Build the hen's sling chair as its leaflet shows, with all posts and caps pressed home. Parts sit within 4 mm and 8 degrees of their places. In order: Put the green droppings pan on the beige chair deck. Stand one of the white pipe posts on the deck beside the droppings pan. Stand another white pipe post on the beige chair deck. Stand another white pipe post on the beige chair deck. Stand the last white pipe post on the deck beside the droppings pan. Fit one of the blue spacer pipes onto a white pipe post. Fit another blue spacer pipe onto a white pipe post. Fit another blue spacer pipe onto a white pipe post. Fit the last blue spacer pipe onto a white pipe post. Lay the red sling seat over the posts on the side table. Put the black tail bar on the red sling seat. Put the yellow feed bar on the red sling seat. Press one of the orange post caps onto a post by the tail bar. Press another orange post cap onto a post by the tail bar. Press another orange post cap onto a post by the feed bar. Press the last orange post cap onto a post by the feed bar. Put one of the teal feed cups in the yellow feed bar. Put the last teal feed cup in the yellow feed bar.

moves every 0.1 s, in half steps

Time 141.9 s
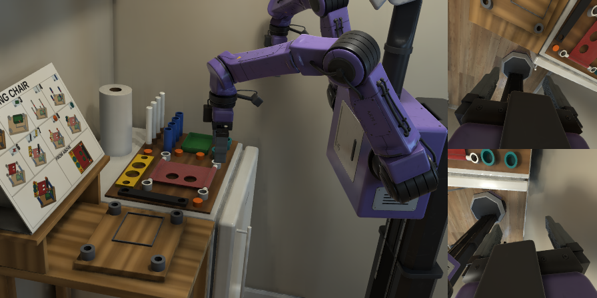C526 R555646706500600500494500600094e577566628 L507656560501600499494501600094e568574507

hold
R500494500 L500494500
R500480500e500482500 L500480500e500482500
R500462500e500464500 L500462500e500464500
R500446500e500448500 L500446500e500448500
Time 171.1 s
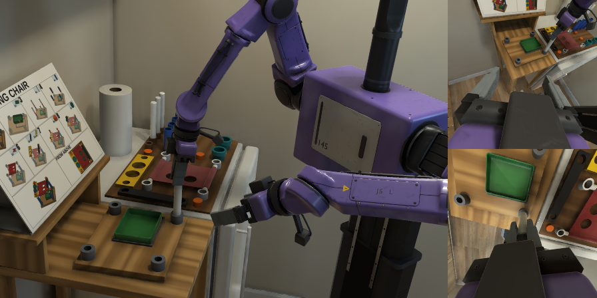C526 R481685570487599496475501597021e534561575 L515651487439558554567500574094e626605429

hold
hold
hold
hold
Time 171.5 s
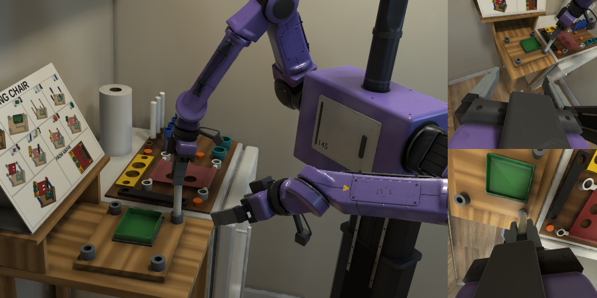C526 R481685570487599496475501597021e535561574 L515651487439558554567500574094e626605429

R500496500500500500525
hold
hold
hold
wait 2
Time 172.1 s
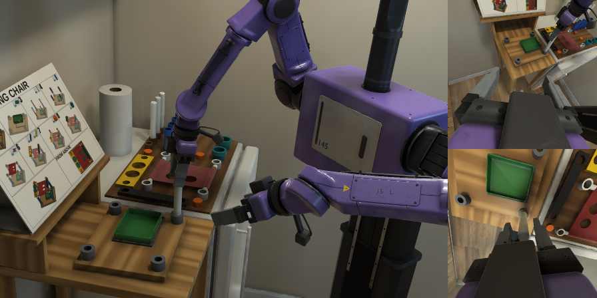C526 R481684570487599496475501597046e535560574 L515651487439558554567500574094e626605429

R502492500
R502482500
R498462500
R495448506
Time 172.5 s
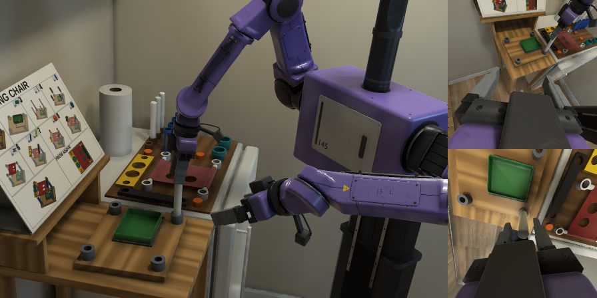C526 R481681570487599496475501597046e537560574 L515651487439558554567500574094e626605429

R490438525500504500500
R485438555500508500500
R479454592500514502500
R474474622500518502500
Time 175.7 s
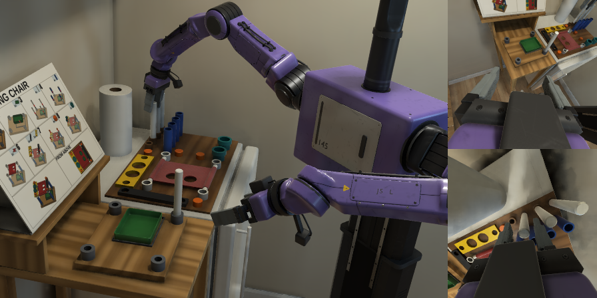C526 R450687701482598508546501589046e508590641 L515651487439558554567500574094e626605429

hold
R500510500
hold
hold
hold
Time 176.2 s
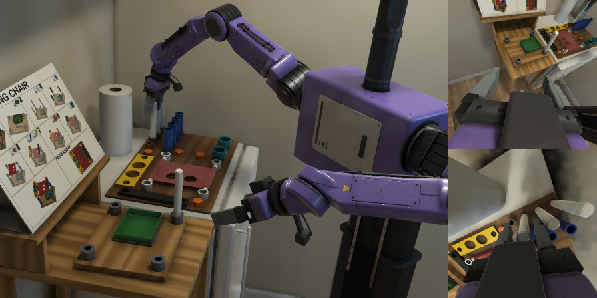C526 R450689701482598509546501589046e507592641 L515651487439558554567500574094e626605429

R500500500500500500460
R500500500500500500460
R500500500500500500469
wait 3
R500492498
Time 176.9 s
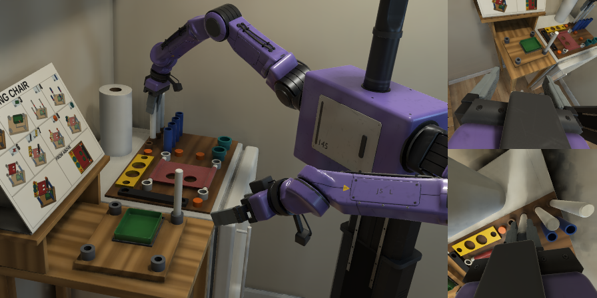C526 R450689701482598509546501589020e507592641 L515651487439558554567500574094e626605429

R500482498
R500462498
R500440496
R502418482500498500500
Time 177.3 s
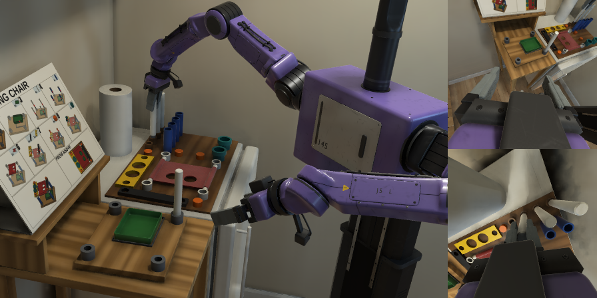C526 R450685701482598509545501589020e508589640 L515651487439558554567500574094e626605429

R504408462500494500500
R507424428500488500500
R508450396500482500500
R507474368500478500500
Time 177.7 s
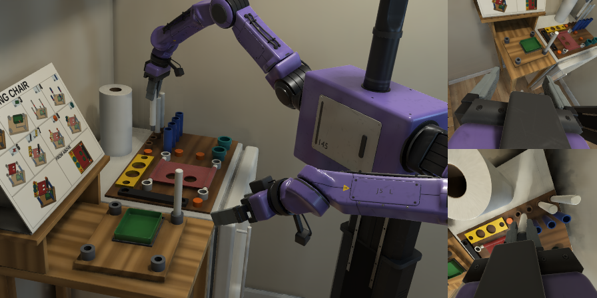C526 R451673693481598508541500591020e511579633 L515651487439558554567500574094e626605429

R502488352500476500500
R501494345500474498500e516448417
R501496345498474498500e516456419
R503498348498474498500
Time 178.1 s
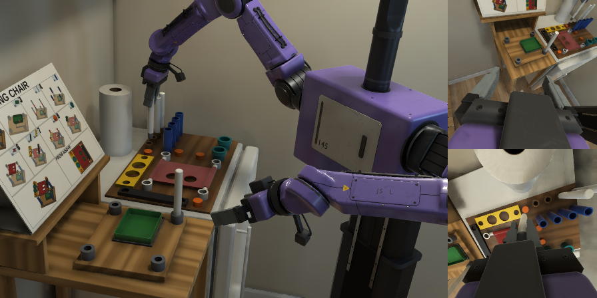C526 R451671670480598506529500596020e514570621 L515651487439558554567500574094e626605429

R505500346498474500500
R507502344498474500500
R505500342500474500500
R503498344500474498500
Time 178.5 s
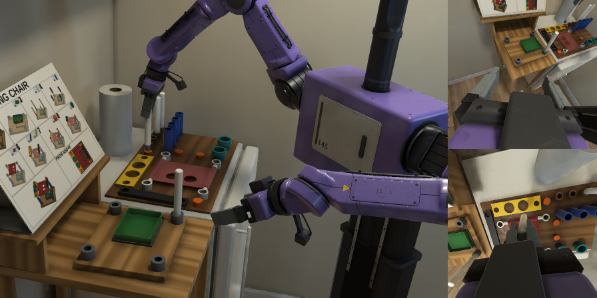C526 R451671646479598503516500599020e518564610 L515651487439558554567500574094e626605429

R503496346500474498500
R507500348498474498500
R509502348498474500500
R510500350498474500500
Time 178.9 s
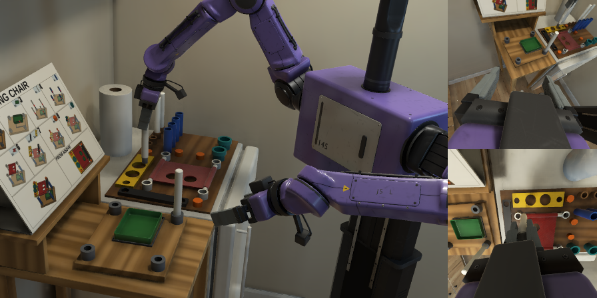C526 R452671623480598501502500600020e521561599 L515651486439558554567500574094e626605429

R511498348498474500500
R511498346498474500500
R511500342500474500500e525500430
R513500343500474500500e525502428
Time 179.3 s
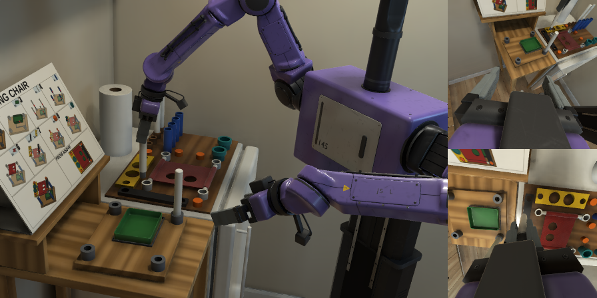C526 R453671599479598498489500599020e525560589 L515651487439558554567500574094e626605429

R517498343500474500500e529504428
R521498345498474500500e528506436
R524496350498472500500
R530498350498474500500
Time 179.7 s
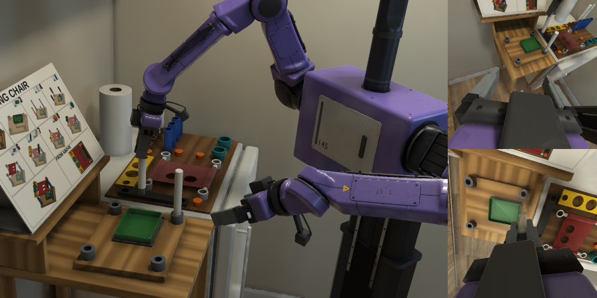C526 R456671575480598495475500597020e530561578 L515651487439558554567500574094e626605429

R539500349498474500500
R541500349498474500500
R543498349498474498500
R541498349500474498500e515512467
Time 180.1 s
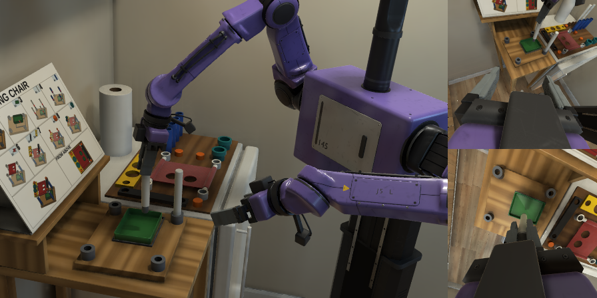C526 R461670552481598492462500592020e535563569 L515651487439558554567500574094e626605429

R540500353500474498500e502510482
R539500361500474500500e493510489
R538498373498476500500e491508493
R536502393498480500500e493510489
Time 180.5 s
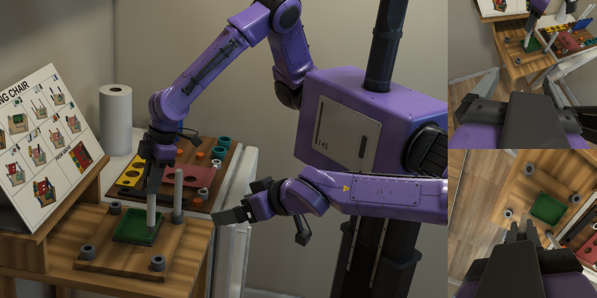C526 R468671530483598490450500586020e536565566 L515651487439558554567500574094e626605429

R532508415498484500500e491512487
R526518442e487512489
R516524463498494500500e485512493
R510532481e483512492
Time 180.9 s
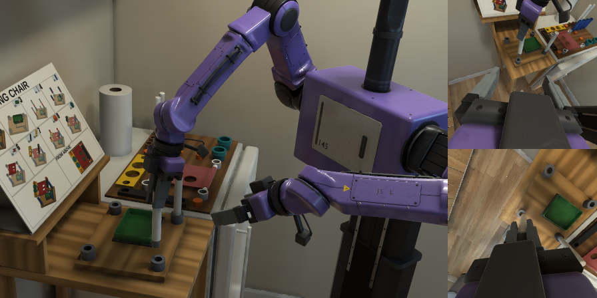C526 R472672519483598489444500583020e534567564 L515651486439558554567500574094e626605429

R507534491498498500500e485514491
R504532496e487512491
R502528500
R502518500
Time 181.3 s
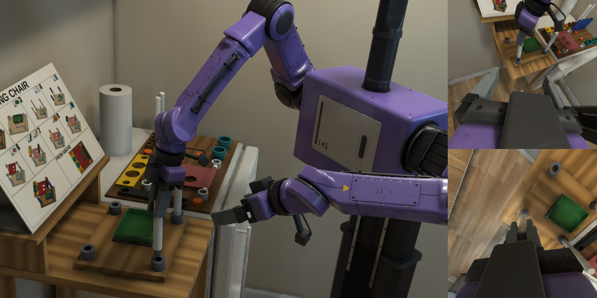C526 R473678517484598488443501582020e532568563 L515651487439558554567500574094e626605429

hold
hold
hold
hold
R502502500
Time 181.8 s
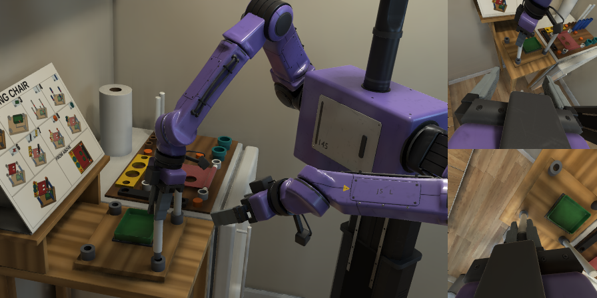C526 R473679517484598488443501582020e531569563 L515651487439558554567500574094e626605429

R504504500
hold
R504504500
hold
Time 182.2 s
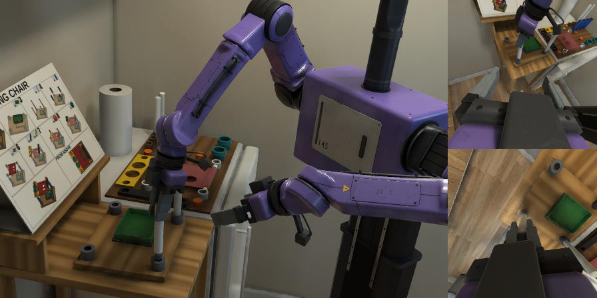C526 R473680517484598488443501582020e531569562 L515651487439558554567500574094e626605429

hold
hold
R502502500
R500504500
R502508500
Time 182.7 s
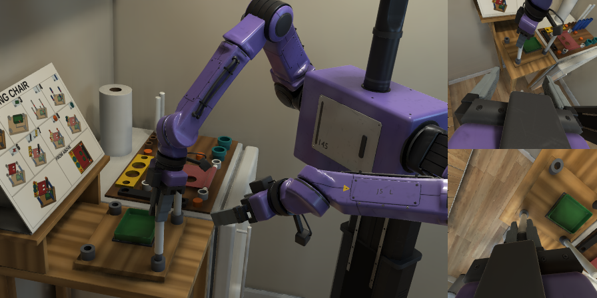C526 R474680517484598488443501582020e531569562 L515651487439558554567500574094e626605429

R500508500
R500508500
R500508502
hold
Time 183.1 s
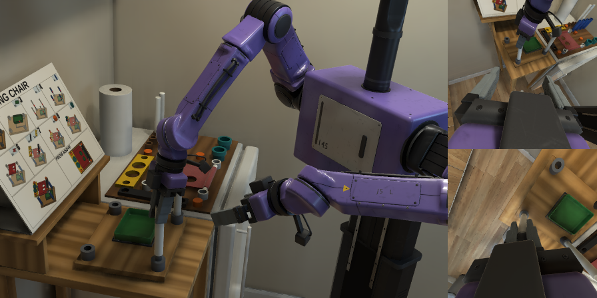C526 R474681517484598488443501582020e531570562 L515651487439558554567500574094e626605429

hold
hold
hold
R502504500
R502508498
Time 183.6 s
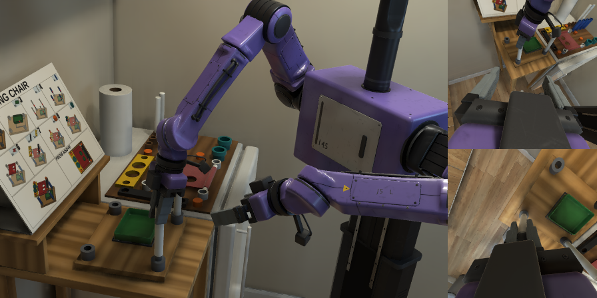C526 R474682518483598488443501582020e530570562 L515651487439558554567500574094e626605429

R502514498
R500516498
R500516500
R500516500
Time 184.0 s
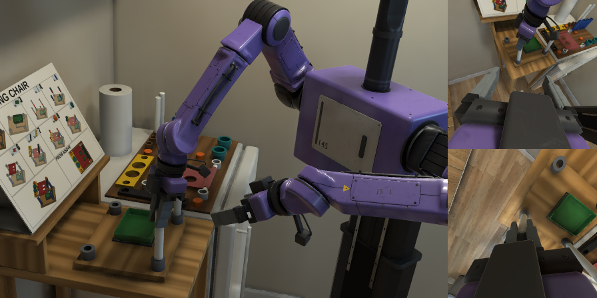C526 R474684517483598488443500582020e530571561 L515651487439558554567500574094e626605429

R500514500
R498516500
R500516500
R500518498
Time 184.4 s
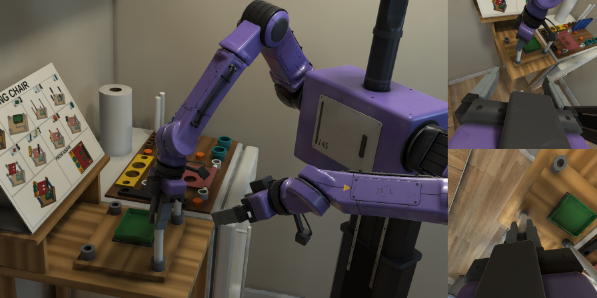C526 R473685517483598488443501582020e529572560 L515651487439558554567501574094e626605429

R502518498
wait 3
R500516498
R500512498
R500508500
R500504500
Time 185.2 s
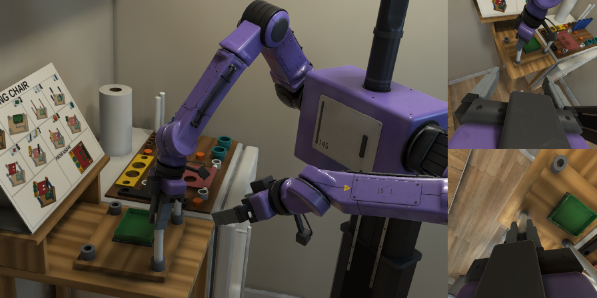C526 R473685517483598488443501582020e529572560 L515651487439558554567501574094e626605429

hold
hold
hold
R500502500500500500509
R500500500
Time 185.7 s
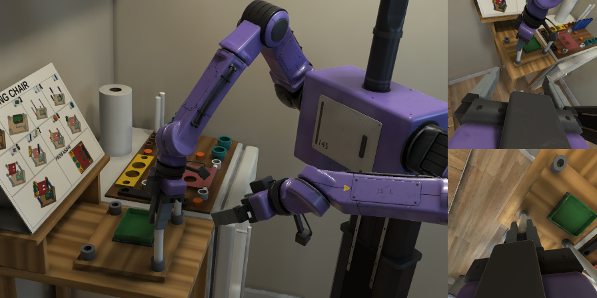C526 R473685517484598488443501582020e529572560 L515651487439558554567500574094e626605429

R500498500500500500509
R500496500500500500509
R500494500
R500494500500500500509
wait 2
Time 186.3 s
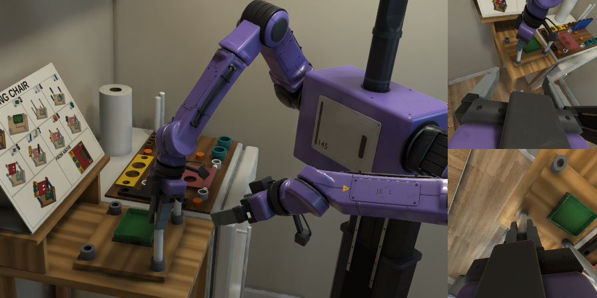C526 R473685517484598488443501582021e529572560 L515651487439558554567500574094e626605429

R502494500500500500521
hold
hold
hold
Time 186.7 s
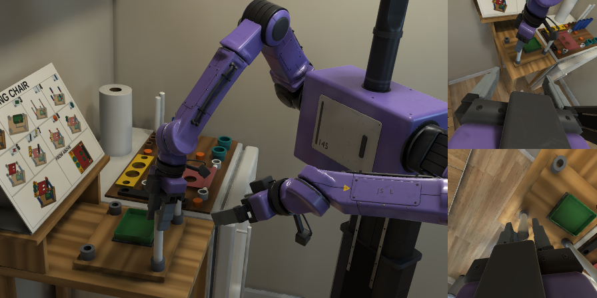C526 R474684517484598488443501582042e529571561 L515651487439558554567500574094e626605429

hold
R500492500
R500482500
R500464500
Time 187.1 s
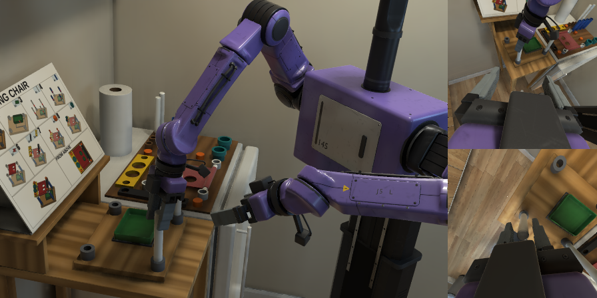C526 R473684517484598488443501582042e530571561 L515651487439558554567500574094e626605429

R500448504
R496432518500504500500
R490426539500508500500
R482442579500516500500
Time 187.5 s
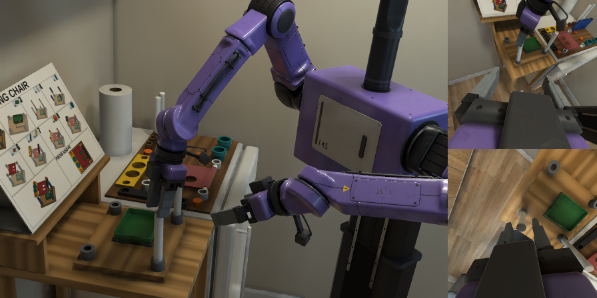C526 R473675519483598488444501583042e533567565 L515651486439558554567500574094e626605429

R477464614500522502500
R473484640500528500500
R470494650500530500500
R470498650500530500500
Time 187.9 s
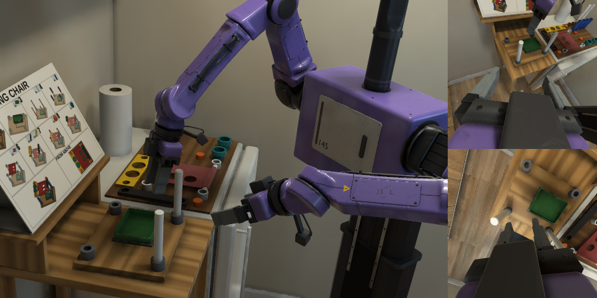C526 R469670538481598490455501589042e534561574 L515651487439558554567500574094e626605429

R474500646500530500500
R478500645500530502500
R482502647502530502500
R480502649502530502500
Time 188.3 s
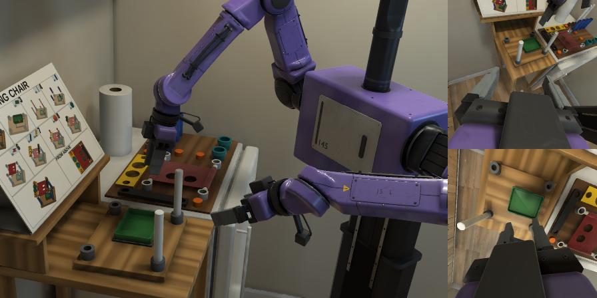C526 R465670561479598492470501595042e533558584 L515651487439558554567500574094e626605429

R480502649502530502500
R478502649502528502500
R480504647502528500500
R480504649502526500500
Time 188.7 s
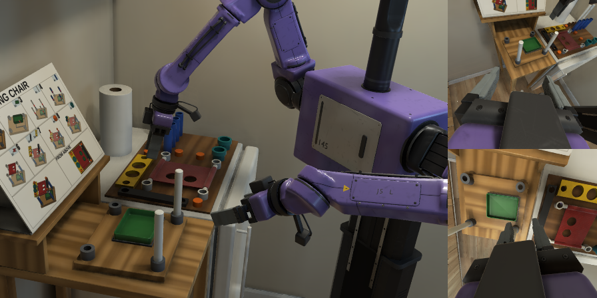C526 R462670583478597496485501599042e532556593 L515651487439558554567500574094e626605429

R480506651502526502500
R482504651502526502500
R486502649502526502500
R490502650502524502500
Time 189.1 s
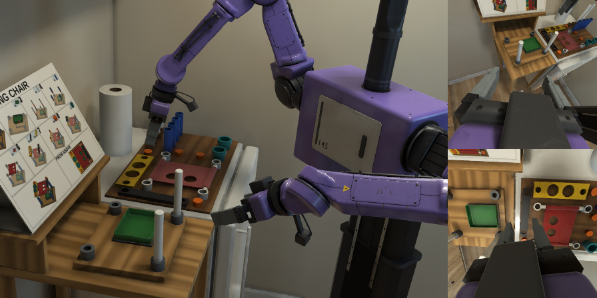C526 R459671606477597499499501600042e530557603 L515651487439558554567500574094e626605429

R490502650502524502500
R490500650502524502500
R491500652502522502500e483514547
R489500652502522502500e477518532
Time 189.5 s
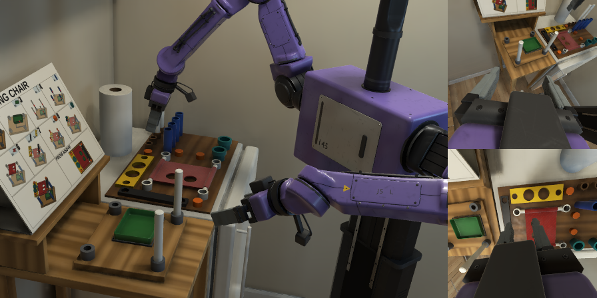C526 R458671629476597502511501599042e528558613 L515651487439558554567500574094e626605429

R489502652502522502500e466524521
R487504651502524502500e458528516
R489504652502524502500e452534520
R489502652502524502500e452536523
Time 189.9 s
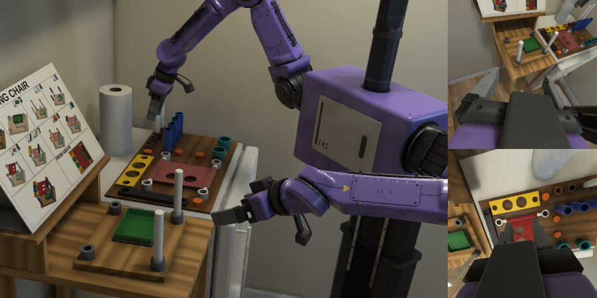C526 R456672652476597505523501597042e523562617 L515651487439558554567500574094e626605429

R491500652502522502500e455540534
R491498652502522502500
R491498652502522502500
R489496652502524502500e463556555
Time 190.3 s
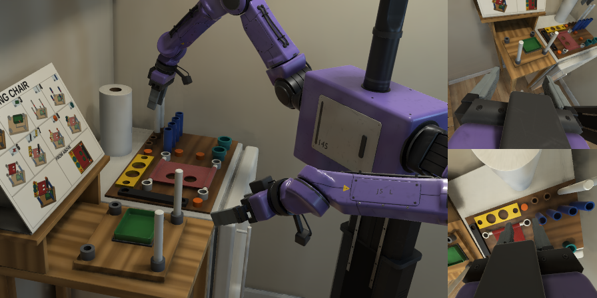C526 R455672676476597508534501594042e516569623 L515651487439558554567500574094e626605429

R487496651502524502500e462562557
R486498645504524502500
R487502637504522502500
R491508620502518502500
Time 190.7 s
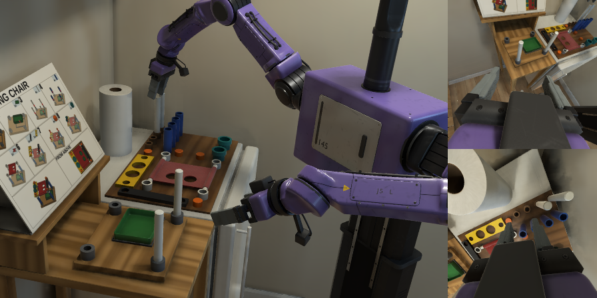C526 R453672698476597511546501589042e511579633 L515651487439558554567500574094e626605429

R494512602502516502500
R495524574502512502500
R497538548
R498550526
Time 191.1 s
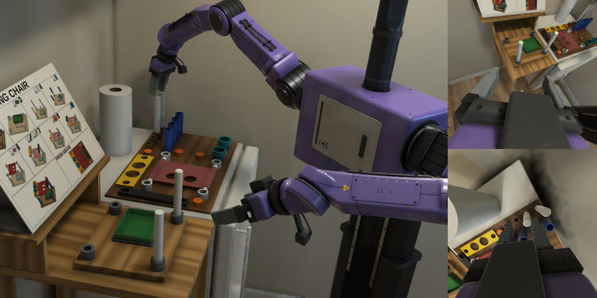C526 R452675712477596513552501585042e509588641 L515651487439558554567500574094e626605429

R499558512
R499560506
R502562502500502500500
R500552502
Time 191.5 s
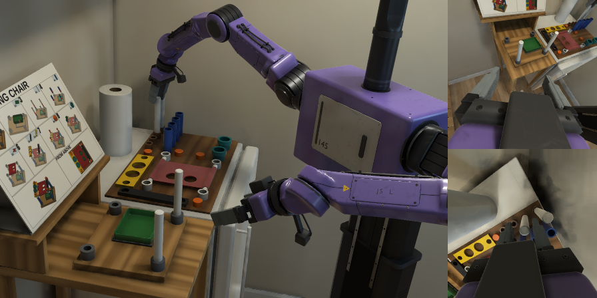C526 R452684714477596514553501585042e508593644 L515651487439558554567500574094e626605429

R500540500
hold
hold
hold
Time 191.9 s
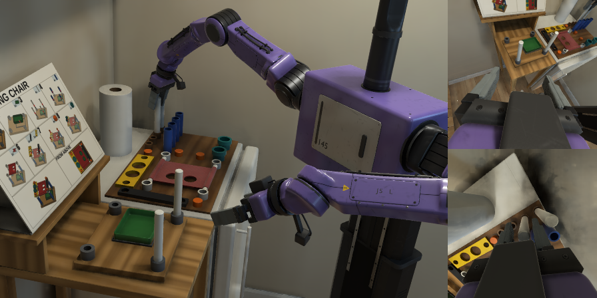C526 R452689714477596514553501585042e508596645 L515651487439558554567500574094e626605429

hold
R500500500500500500460
R500500500500500500460
R500500500500500500464
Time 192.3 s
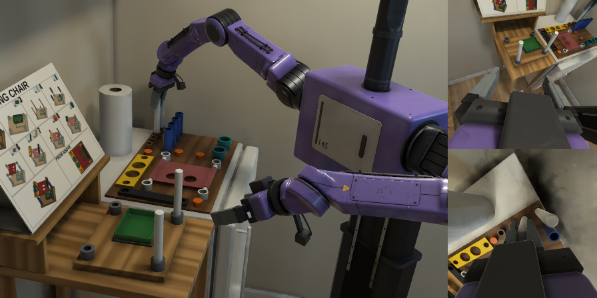C526 R452689714477596514553501585020e508596645 L515651487439558554567500574094e626605429

hold
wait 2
R502492500
R502482500
R500464502
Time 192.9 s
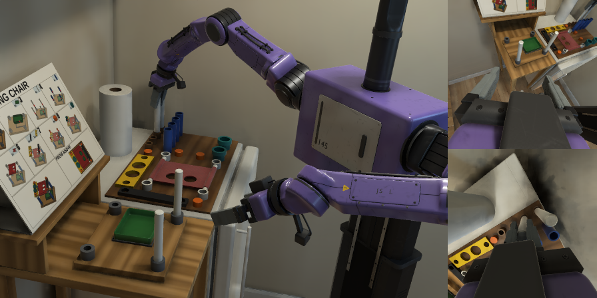C526 R452688714477596514553501585020e508596645 L515651487439558554567500574094e626605429

R500444500
R501422488500498500500
R501408470500494500500
R499420432500488500500
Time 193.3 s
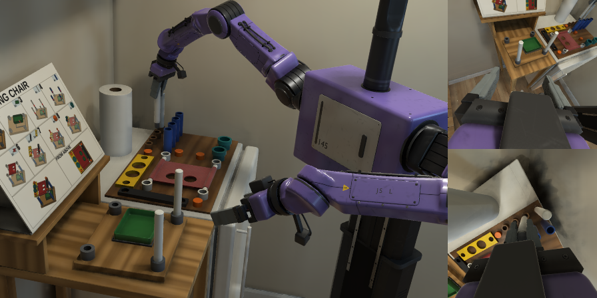C526 R452677712476596514552501585020e509590642 L515651487439558554567500574094e626605429

R494444393500484500500
R493472367500478500500
R492490355500476500500e508436418
R492500351498474498500
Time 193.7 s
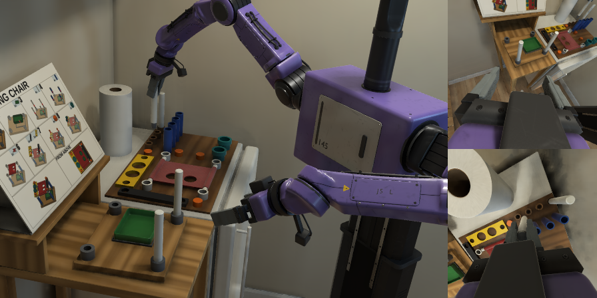C526 R451671693474596512543500591020e511577631 L515651487439558554567500574094e626605429

R493502347498474498500
R492500349498474498500
R492498349500474500500
R492496353500474500500
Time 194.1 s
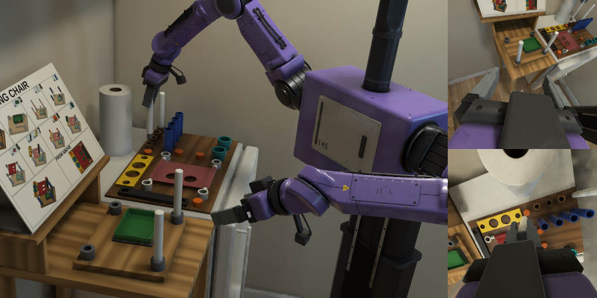C526 R450671670473596508530500595020e513570619 L515651487439558554567500574094e626605429

R494492355500474500500
R494492353498474498500
R495494347498474498500
R495496343498474498500
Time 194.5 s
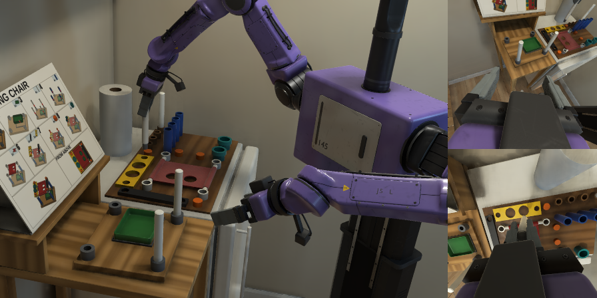C526 R448670647473596504517500599020e517565609 L515651487439558554567500574094e626605429

R495496343500474500500
R492494349500476500500e521486428
R492494351498474500500e519490429
R490496352498476500500e517494431
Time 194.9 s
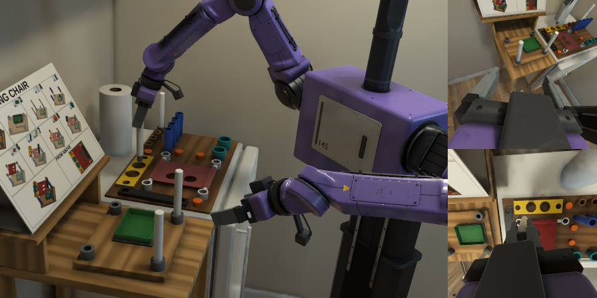C526 R447669623473596501504500600020e520562598 L515651487439558554567500574094e626605429

R490500350498474500500
R488502350500474500500
R484502352500474500500
R480500353498476500500
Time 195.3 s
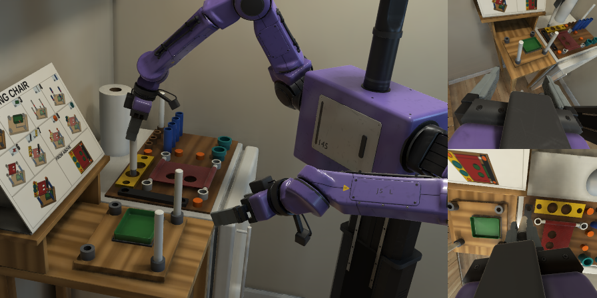C526 R445670600473596498490500599020e522562587 L515651487439558554567500574094e626605429

R478498355498476500500
R478500355498476500500
R476502353498474500500
R474504353500474500500e494530439
